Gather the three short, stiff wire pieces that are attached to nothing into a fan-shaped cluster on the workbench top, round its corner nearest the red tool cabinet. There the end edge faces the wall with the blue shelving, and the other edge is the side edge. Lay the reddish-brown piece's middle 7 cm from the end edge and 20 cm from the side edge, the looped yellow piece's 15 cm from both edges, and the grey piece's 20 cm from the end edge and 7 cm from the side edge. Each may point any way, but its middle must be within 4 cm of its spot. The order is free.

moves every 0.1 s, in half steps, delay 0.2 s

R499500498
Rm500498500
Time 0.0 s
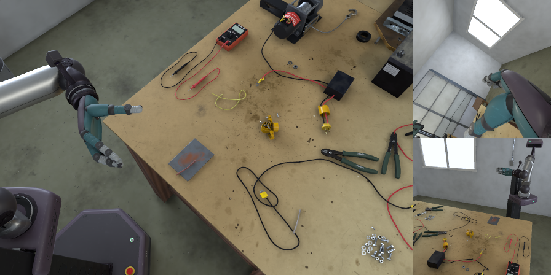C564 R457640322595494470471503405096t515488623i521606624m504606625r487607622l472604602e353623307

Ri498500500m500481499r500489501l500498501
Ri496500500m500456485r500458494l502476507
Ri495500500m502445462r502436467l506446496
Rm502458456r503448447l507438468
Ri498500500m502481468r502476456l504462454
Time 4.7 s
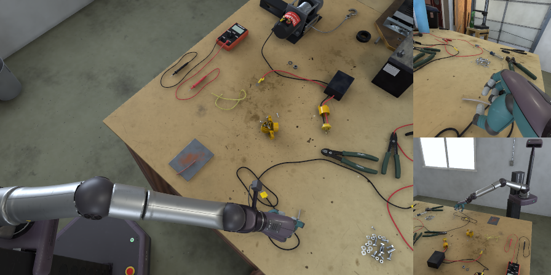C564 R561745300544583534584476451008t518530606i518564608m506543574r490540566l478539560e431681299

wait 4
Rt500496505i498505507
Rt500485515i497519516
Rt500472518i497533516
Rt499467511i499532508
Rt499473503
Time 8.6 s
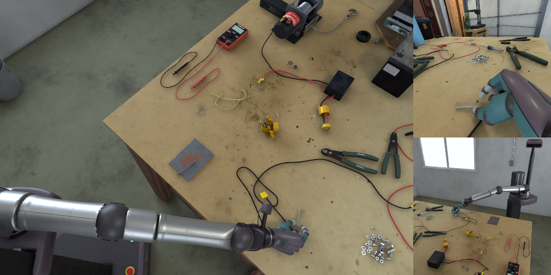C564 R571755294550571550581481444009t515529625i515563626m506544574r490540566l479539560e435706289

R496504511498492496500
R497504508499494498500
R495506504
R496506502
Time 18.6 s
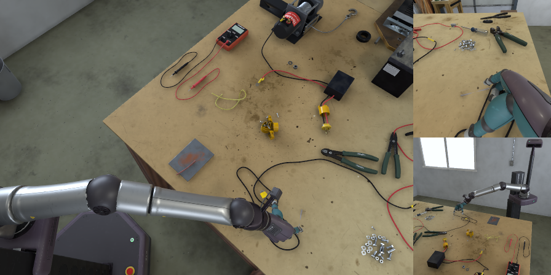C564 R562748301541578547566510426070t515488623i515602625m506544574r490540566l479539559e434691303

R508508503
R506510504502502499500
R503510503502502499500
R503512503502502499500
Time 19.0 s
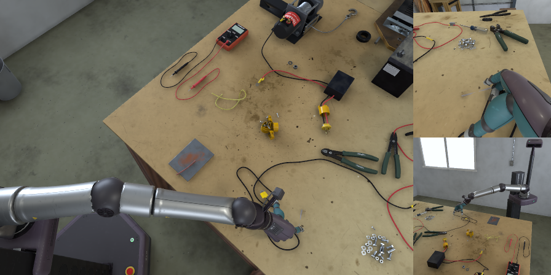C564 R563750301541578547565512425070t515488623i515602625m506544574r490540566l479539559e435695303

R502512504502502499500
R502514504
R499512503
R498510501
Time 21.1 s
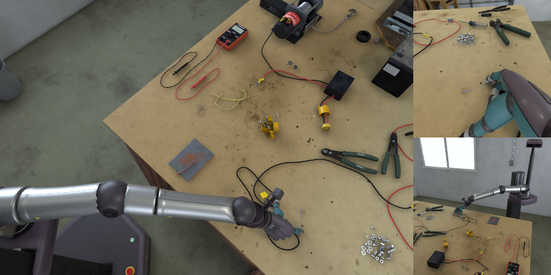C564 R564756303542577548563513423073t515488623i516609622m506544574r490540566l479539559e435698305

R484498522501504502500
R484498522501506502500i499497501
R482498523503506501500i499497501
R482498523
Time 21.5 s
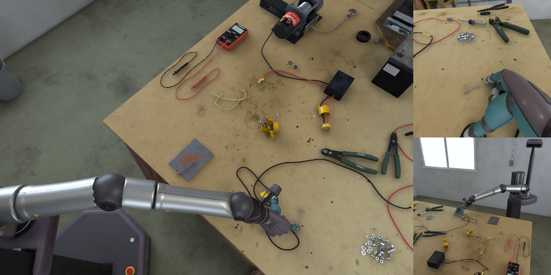C564 R562756306543577547561513422072t515488623i515607623m506544574r490540566l479539559e434695307

R484498522503504501500
R484500522501504502500i500497501
R485500522501504502500
R486500519501504502500
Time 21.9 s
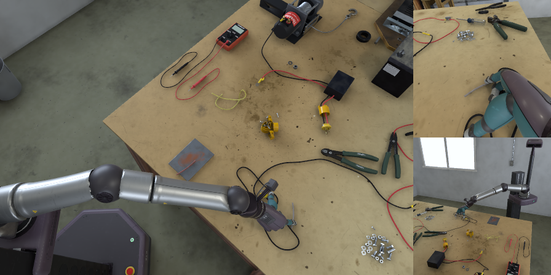C564 R559755310544577547559514421072t515488623i515606623m506544574r490540566l479539559e433690313

R487500516503504501500
R490498511
hold
Ri498497500
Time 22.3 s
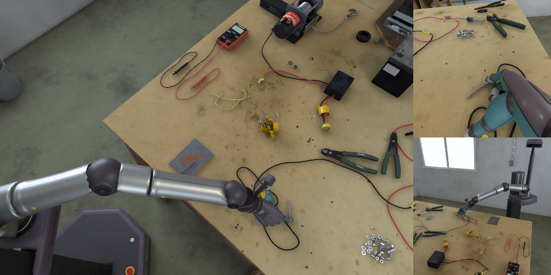C564 R558755313545577546557515419072t515488623i516606624m506544574r490540566l479539559e432688316

R498500501501500502500
R498500501
hold
Ri499497501
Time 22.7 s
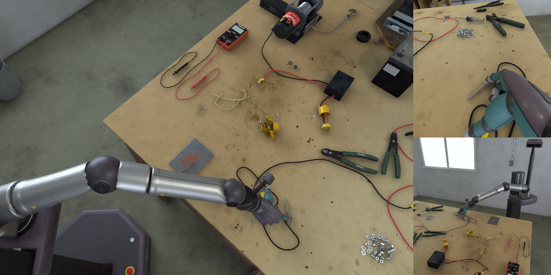C564 R557755313545577546557515419071t515488623i515605623m506544574r490540566l479539559e431688316

Ri499495501
Ri499493502
Ri499492502
Ri499492502
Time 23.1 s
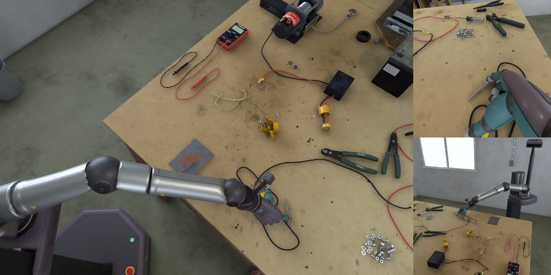C564 R557755313545577546557515419070t515488623i515603624m506544574r490540566l479539559e432688316

Ri499492502
Ri499492502
Ri499492502
hold
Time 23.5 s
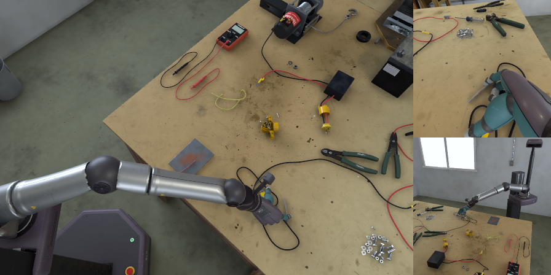C564 R557755313545577546557515419068t515488623i515598625m506544574r490540566l479539559e432688316

hold
hold
Ri499497500
hold
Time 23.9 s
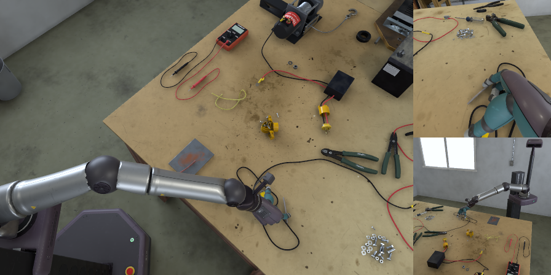C564 R557755313545577546557515419067t515488623i516595626m506544574r490540566l479539559e431688316

Ri499498500
hold
Ri499498500
hold
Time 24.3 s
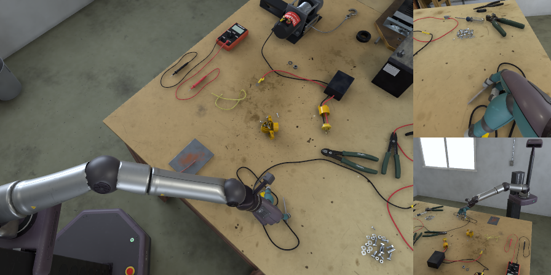C564 R557755313545577546557515419067t515488623i516596626m506544574r490540566l479539559e432688316

Ri499498500
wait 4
Ri499497501
hold
hold
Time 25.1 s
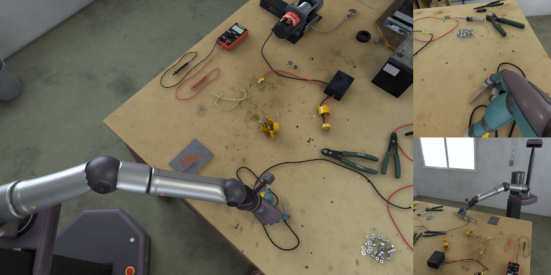C564 R557755313545577546557515419067t515488623i516596626m506544574r490540566l479539559e431688316

R501498497
R502490495
R498478501i499499500
R490468513
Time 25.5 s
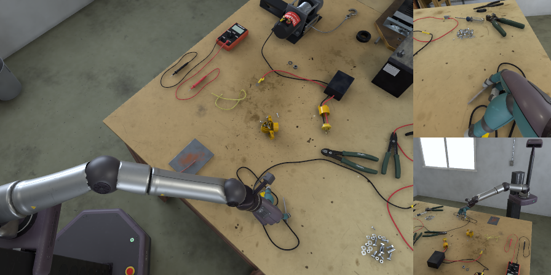C564 R558755313544577546557516419066t515488623i515595627m506544574r490540566l479539559e432688316

R481466537i500508498
R472478556i501510497
R472492560i501510498
R475506552
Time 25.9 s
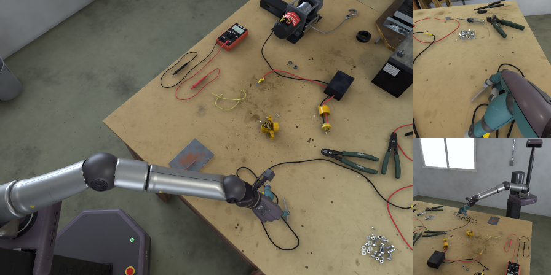C564 R555751317544577546557516419069t515488623i515600625m506544574r490540566l479539559e430683319

R484516533
R490522517
R496520506
R498514501
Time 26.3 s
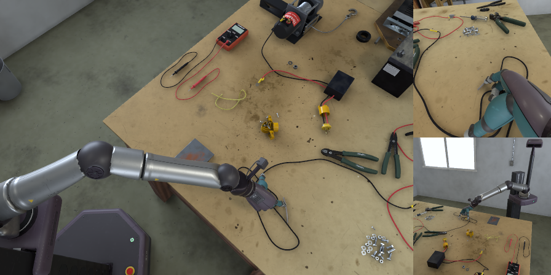C564 R553752324544577546557516419072t515488623i515606624m506544574r490540566l479539559e428682324

R504508500
R508502499499498498500
R514500496499496498500
R515500495499494498500
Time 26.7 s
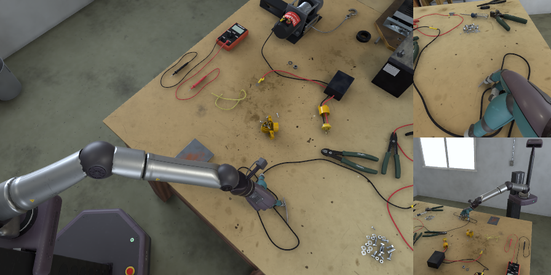C564 R553754324544577546557516419072t515488623i516606624m506544574r490540566l479539559e428683324

R518502497500492500500
R521502498499492498500i499500500
R522502495499492498500
R523504492
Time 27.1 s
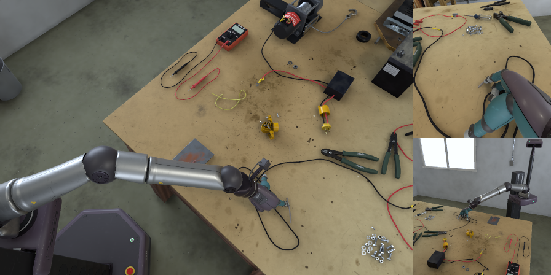C564 R556754324543577547560515421072t515488623i516606624m506544574r490540566l479539559e430687321

R519500489500494500500
R515500489
R510498493500496500500
R507496495
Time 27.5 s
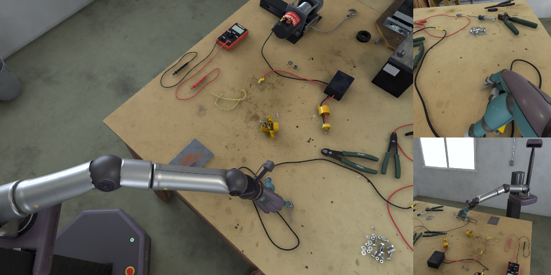C564 R560755323542577548563514423072t515488623i515606624m506544574r490540566l479539559e432693317

R501488497499498498500
R499480498t500510502i500495502
R497470488497498499500t500516500i500489501
R497468473496496500500t500516498i500489501
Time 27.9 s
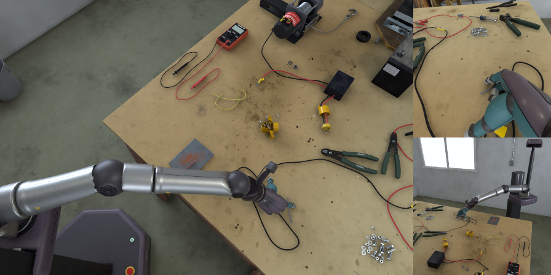C564 R561754322542577548563514424071t515488623i515605624m506544574r490540566l479539559e433694316

R497470447488492497500t500511493i500488496
R499480426482486495500t500511487i500488489
R500490413475482493500t501510486i501486483
R500506409473480492500t501512489i501489487
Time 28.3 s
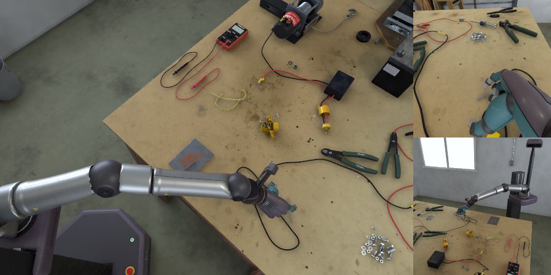C564 R561750316541579546567509426041t515509618i515587621m506544574r490540566l479539559e433690313

R500514413473482492500t501512494i501490493
R497520423477484492500t501511497i501490498
R498520440482488495500t501510499i501489499
R497518453489492496500t500503499i501495498m500500499r500500499l500500499
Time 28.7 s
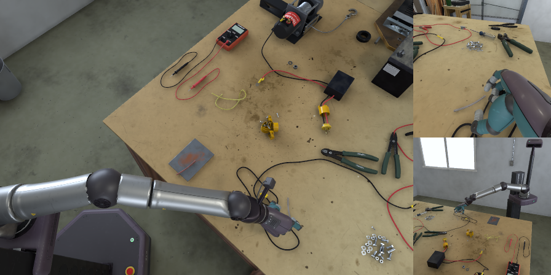C564 R561751301540583538574495433019t517523607i517572608m506544574r490540566l479539559e433689306

R497512473t500497500i501496500m499500500r499500500l500500501
R498506486497498499500t500501500i500497500l500500501
Rt500506498i502487496m500500498r500500498l500500499
Rt500501500i500499500m501500500r501500500l500499500
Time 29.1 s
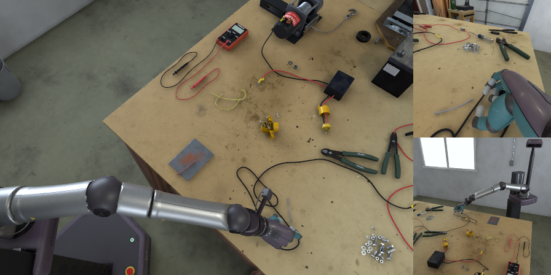C564 R561754295540584536576491436014t517526606i518565607m506544574r490540566l479539560e433689302

Rt501504499i501496499l500500499
Rt501500501i499506502r500500501l500500501
Rt500494501i499510501
R497492508504504500500t498483505i497521506
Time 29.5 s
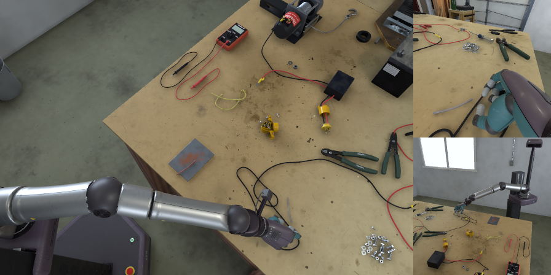C564 R562754295540585536576491436007t517530605i519560606m507544574r491540566l479539559e434690302

R498484516510508502500t498481513i497526517
R498478527516514506500t498475517i498531516
R499476538521520508500t500472511i500522509
R500480546526524510500t501479504
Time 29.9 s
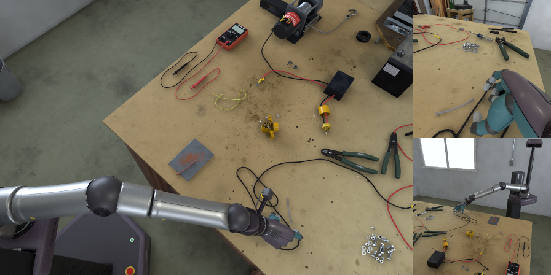C564 R562753297540583538574495433043t516510619i515592623m507544574r490540566l478539560e433689303

R500484550528526510500t500489500i501505499
R499496553526524510500t499495500
R499506548523520508500
R498518540515514504500
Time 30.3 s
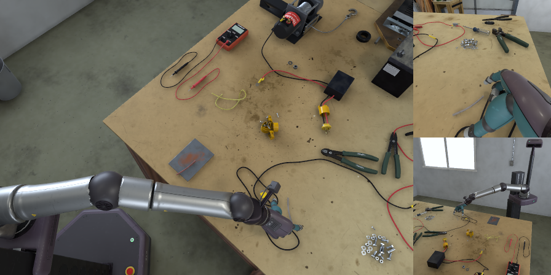C564 R562750305541580544564509424071t516488623i516605624m507544574r490540566l478539560e434692307

R497528529
R496526517
R496520506
R494512502
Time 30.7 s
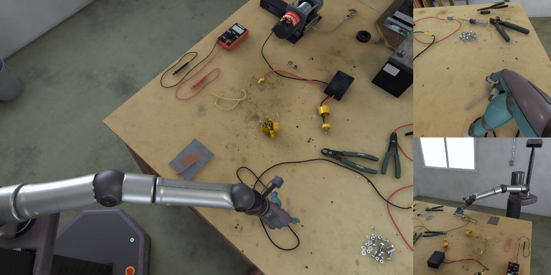C564 R562754311542578547559516421072t515487623i516605624m507544574r490540566l478539560e434696310

R493506503
R488502507i499500500
R484500509i499500500
R481500511
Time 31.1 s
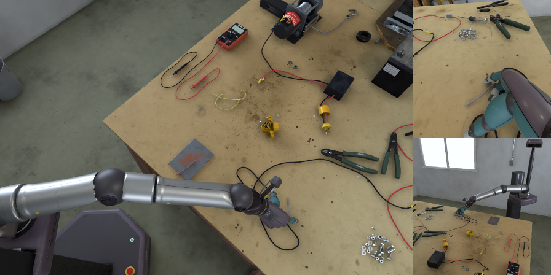C564 R561755311542578547559515421072t515487623i516606623m507544574r490540566l478539560e434695311

R479500511i498498500
R481500511501500502500i498498501
R484500509
Ri498497501
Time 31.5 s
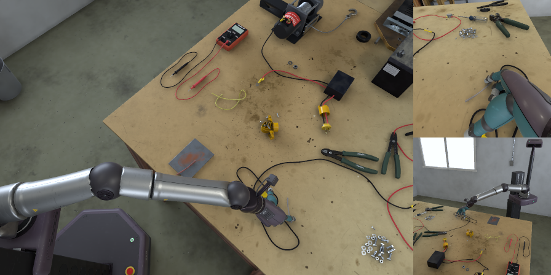C564 R559755313542578547559515421073t515488623i516607623m507544574r490540566l478539560e433690313

R493500503
hold
Ri499496501
hold
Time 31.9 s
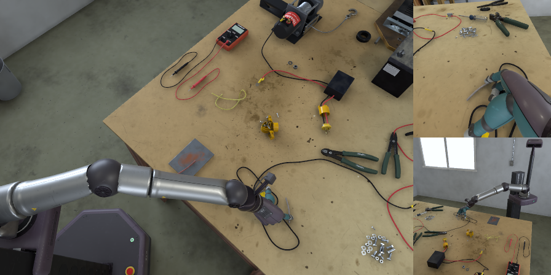C564 R558755313542578547559515421073t515487623i515607623m507544574r490540566l478539560e432689314

Ri499495501
Ri499494501
Ri499493502
Ri498493502
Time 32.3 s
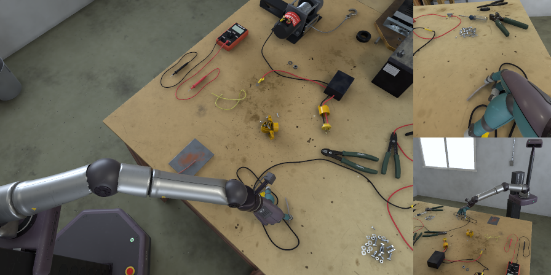C564 R557755313542578547559515421072t515487623i516606623m507544574r490540566l478539560e432688314

Ri498492502
Ri499491502
Ri499491502
Ri499492502
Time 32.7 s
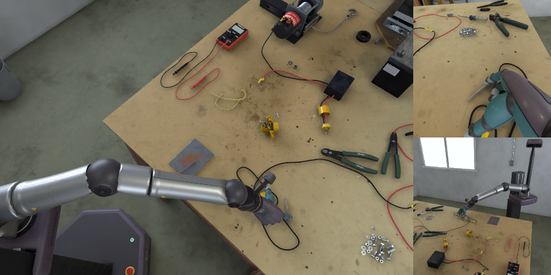C564 R558755313542578547559515421070t515487623i515601625m507544574r490540566l478539560e432688314

hold
Ri499493501
hold
hold
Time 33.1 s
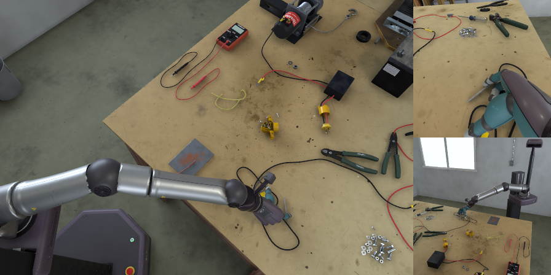C564 R558755313542578546559515421068t515487623i515598626m507544574r490540566l478539560e432688314

Ri499496501
hold
hold
Ri499497500
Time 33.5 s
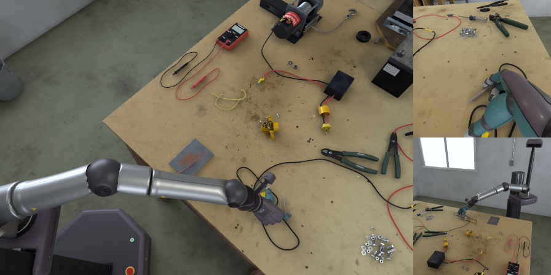C564 R557755313542578546559515421067t515487623i515596626m507544574r490540566l478539560e432688315

Ri499498500
hold
Ri499499500
hold
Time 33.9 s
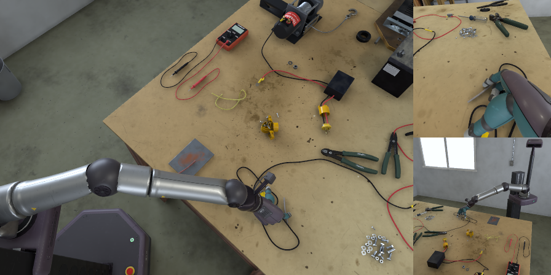C564 R557755313542578547559515421067t515487623i515596626m507544574r490540566l478539560e432688315

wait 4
R501498497
R506492493t500510501i499494501
R510484487497500499500t500516501i500489494
R514480481490498498500t500515499i500491493
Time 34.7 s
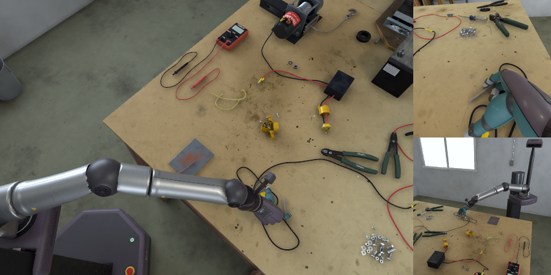C564 R558755313542578547559515421065t515489623i515595626m507544574r490540566l478539560e432689314

R518480475485496496500t500511494i500492487
R521486469480496493500t500512487i501491486
R524500466475496493500t500511484i501490489
R524512466475496491500t501512488i502491494
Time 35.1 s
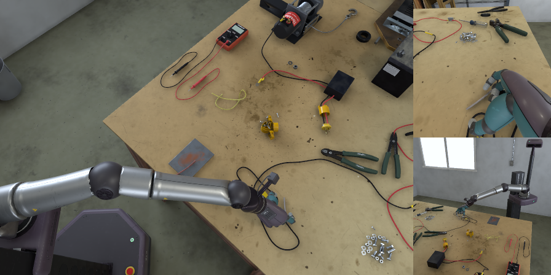C564 R561752310542580542561509421038t516509618i515580613m507544574r490540566l478539560e433692312

R520526472477496492500t500506494i500498498
R515536478482496495500i500497500
R508536488t500501499
R503534492t501507498i501492498m500500498r500500499l501500498
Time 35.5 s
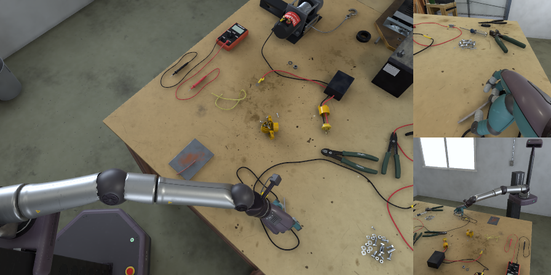C564 R565756304545583532563497422024t516519607i517573607m507544574r490540566l478539560e435701311

R500524496t500501499i500498499m499500500r500500501l501500500
R498520496t501508498i501492497m500500498r500500498l500500498
Rt500499501i499504501m500500501r500500501l500500501
Rm500500501
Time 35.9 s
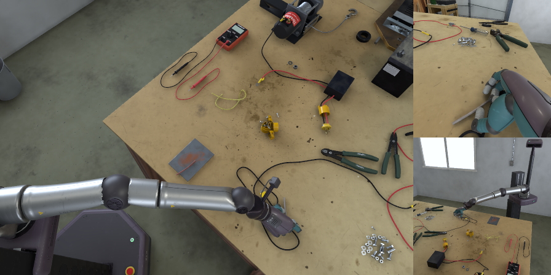C564 R566760303545584531563495423018t516523605i517568606m506544573r490540566l479539559e435706309

Rt499497502
Rt499497502
hold
Rt498497502
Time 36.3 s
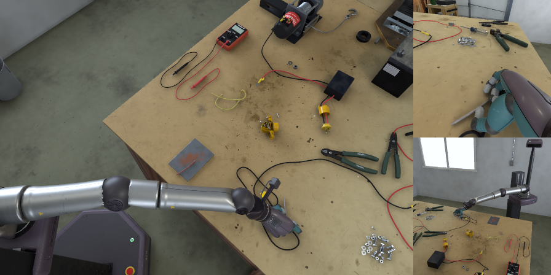C564 R566761303545584531563495423018t518524605i517571607m506544574r490540566l479539560e435707309

Rt499502501i501495500
R494506502501500502500t499503501
R494508502503500503500
R494508502503502503500t499503500i500495500
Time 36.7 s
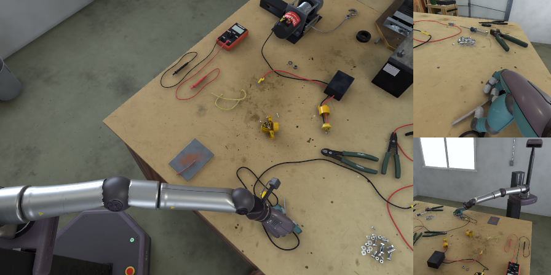C564 R566761303545584531563495423016t518525606i517568607m506544574r490540566l479539560e435706309

hold
R494506502i500495500
R494506502501504502500t499503501i500495500
R493506505501506502500
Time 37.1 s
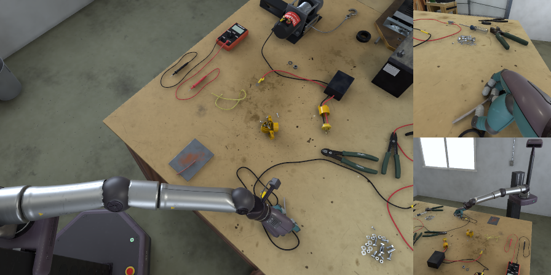C564 R565761304544584532563497422011t518527605i518563608m506544574r490540566l479539560e436707308

R494504507501506502500t499504501i500496500
R493504509499508503500t499504501i500497500
R492504512499508503500i500497500
R490504513501510502500t499503501
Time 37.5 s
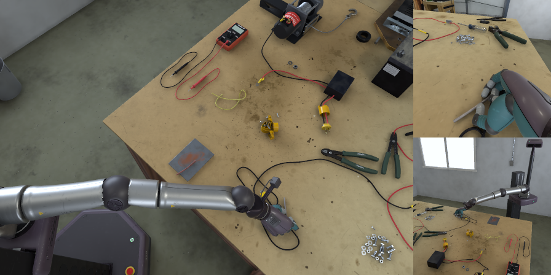C564 R565761304544584531560498420004t518532606i518559608m506544574r490540566l479539560e435707309

R491504515501510502500t500503501i500498500
R491504515501510502500t500503501
R491506515
R492506512501504502500t501500499i501497498r500500499
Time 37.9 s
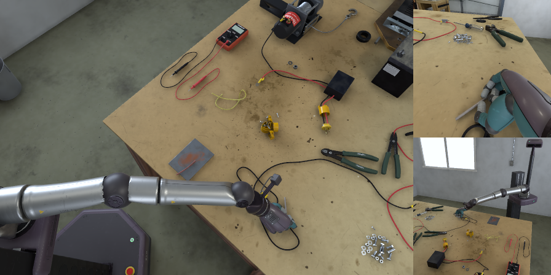C564 R564761306545584529556499417000t517536606i518559608m506544574r490540566l479539560e435707311

Rt501502498i501494497m500500497r500500497l500500498
Rt501503498i501492497l501500497
Ri501493497m500500497r500500497
Rt500504499m500500497r500500497l501501497
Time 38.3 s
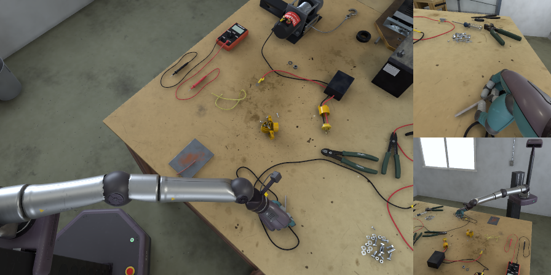C564 R564761307545585529555499416000t518537604i519556607m506544572r490540564l479539558e435707312

Ri501494497m500500497r500500497
Rm500500497r500500497l500500498
Rm500500497r500500497l500500498
hold
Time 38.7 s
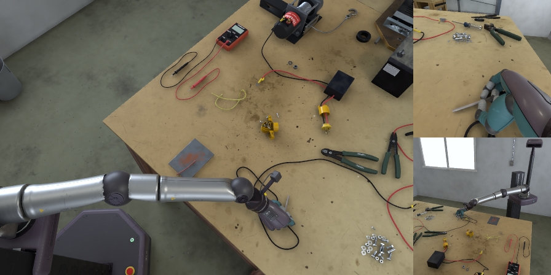C564 R564761307545585528555499416000t517538604i519555608m506544568r490540561l479540555e435707312

R496500502t501501500i501498498m500500501r500500501l500500501
R496498502501498502500t501497502i500503500m500500502r500501504l500500503
R497496499498488501500t500495502i499506500m500500507r500499504l500499503
R497492499497476499500t500494503i499506501r500500502
